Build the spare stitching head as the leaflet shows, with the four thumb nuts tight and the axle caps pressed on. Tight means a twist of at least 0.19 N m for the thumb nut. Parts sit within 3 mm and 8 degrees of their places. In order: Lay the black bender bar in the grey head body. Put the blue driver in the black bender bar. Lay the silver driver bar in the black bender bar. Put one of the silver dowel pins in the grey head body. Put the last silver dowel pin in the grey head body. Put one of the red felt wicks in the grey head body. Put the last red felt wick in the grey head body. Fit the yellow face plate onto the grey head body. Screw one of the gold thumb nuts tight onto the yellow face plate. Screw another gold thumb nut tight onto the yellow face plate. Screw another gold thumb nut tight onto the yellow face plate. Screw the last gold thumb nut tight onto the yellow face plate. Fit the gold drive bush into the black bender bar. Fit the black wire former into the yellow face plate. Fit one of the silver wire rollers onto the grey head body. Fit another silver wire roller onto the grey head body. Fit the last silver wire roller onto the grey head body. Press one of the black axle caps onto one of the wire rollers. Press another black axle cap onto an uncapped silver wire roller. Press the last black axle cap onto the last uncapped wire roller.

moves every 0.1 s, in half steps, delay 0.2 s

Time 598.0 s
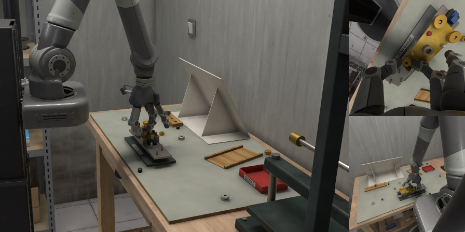C519 R479653652499600502557499582023t500474676i530611668m500521678r470611667e441495633

R498500499500502500500i500492506r500492506
R500500500500512500500t500509498i500492506m500487496r500492506
R500500500500522500500i500492505r500492505
R500498500500536500500i500492505r500492505
R500500500500550500500i500492505r500492505
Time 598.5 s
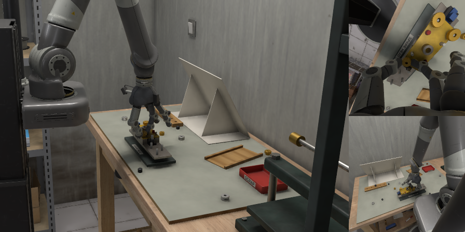C519 R479653652500600502563499578019t500476675i530611668m500519677r470611667e441495633

R500500500499562502500t500508497i500492504r500492505
R500500500499568502500r500492504
R500500500500562500500
R500500500500554500500i500496502
R500500500500542500500r500497501
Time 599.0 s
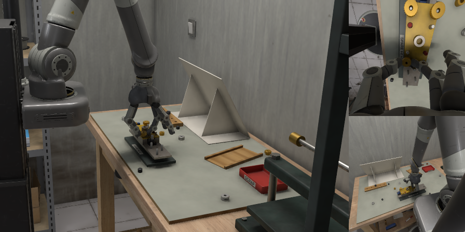C519 R478653651500600502596500529019t500477675i530598675m500519677r470597675e438495637

R500500500500528500500
R500500500500512500500
hold
R500500500500500500500
hold
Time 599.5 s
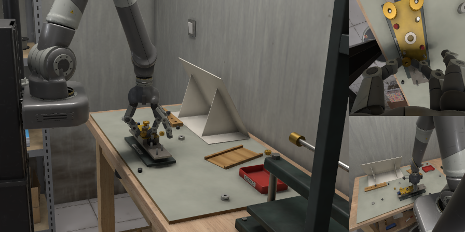C519 R478653651500600502600500506022t500475675i530595676m500521678r470594676e437495638

Rt500506498m500491497
Rt500502499m500497499
Rt500499500m500501500
Rt500498500m500502500
Rt500498500
hold
R500500500500498500500
R500500500500490500500t500501500
R500500500500478500500
R500498500500462500500
R500498500500450500500
R500500500500440500500
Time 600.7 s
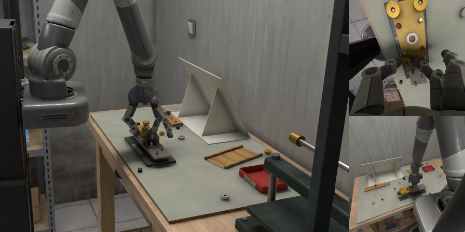C519 R478653651500600502598500519024t500475675i530595676m500522678r470594676e438495637

R501500498501434498500
R501500498501438498500
R498500499500446500500
R500500500500460500500
R500500500500472500500
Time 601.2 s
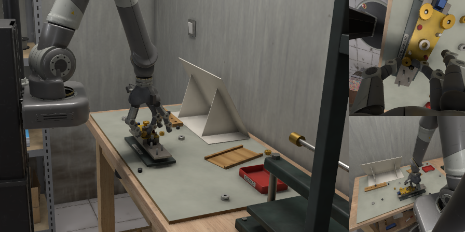C519 R479653652500600502572499570024t500475676i530595676m500522678r470594676e440495633

R500500500500486500500
Ri500504498m500501500r500504498
Ri500508496r500509496
Ri500508496r500508496
Rt500503500i500526482m500497500r500526482
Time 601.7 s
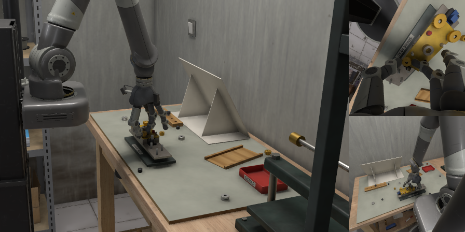C519 R479653652500600502558499581024t500475676i530597675m500522678r470596675e441495632

Rt500502499i500522485m500497499r500522485
Rt500505499i500511492m500492498r500512492
Rt500508497i500494504m500488495r500495504
Ri500492506
R500500500500510500500t500509497i500492506m500487496r500492506
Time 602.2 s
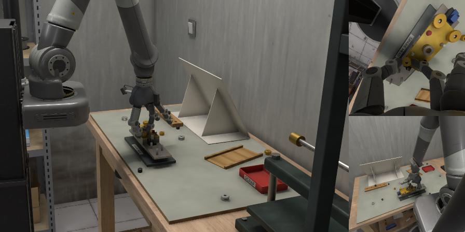C519 R479653652500600502558499581020t500476675i530620661m500520677r470621660e441495632

R500500500500522500500i500492505m500488496r500492505
R500498500500536500500i500492505r500492505
R498498499499550502500i500492505r500492505
R500500500499562502500i500492505r500492505e490502520
R500500500500566500500i500492505r500492505e488502521
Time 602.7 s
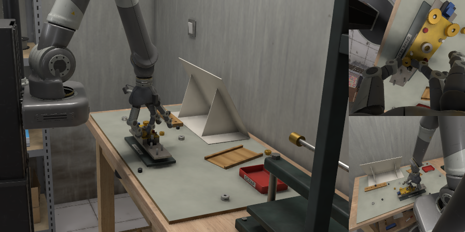C519 R479653652500600502571499571019t500477675i530608669m500519677r470608669e440495633

R499500502500562500500i500494503r500492504
R500500500500554500500
R500500500500540500500
R500500500500528500500i500497501r500498501
R500500500500514500500
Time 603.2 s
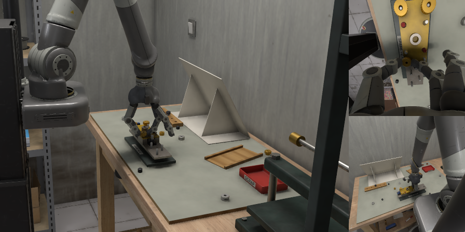C519 R478653651500600502599500515019t500477675i530597675m500519677r470596676e437495638

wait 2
Rt500504499m500494498
Rt500499500m500499500
Rt500498500m500501500
Rm500501500
R500500500500494500500
R500500500500484500500
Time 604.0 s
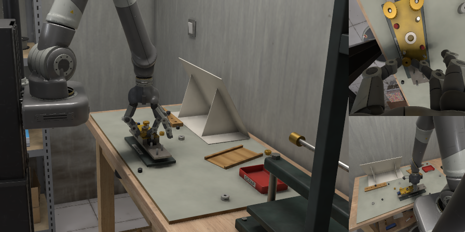C519 R478653650500600502600499506022t500475675i530595676m500521677r470595676e437495639

R500498500500470500500
R500498500500458500500
R500500500500446500500
R500500500500434500500
R500500500500434500500
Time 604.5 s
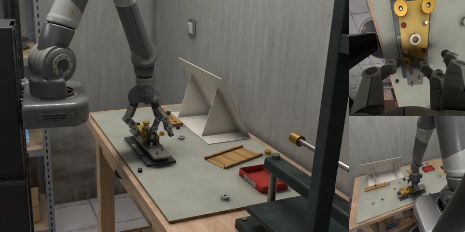C519 R478653651500600502594499534023t500475675i530595676m500522677r470595676e438495636

R500500500500442500500
R500500500500452500500
R500500500500464500500
R498500499500480500500
hold
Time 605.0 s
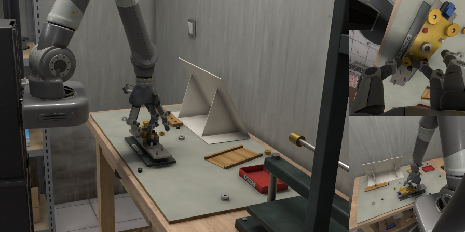C519 R479653652499600502565499576023t500475675i530595676m500522677r470595676e440495633

R500500500
R500500500500500500500
hold
Ri500530481r500530481
Rt500503499i500527483m500495498r500527483
Rt500507498i500513492m500489497r500513492
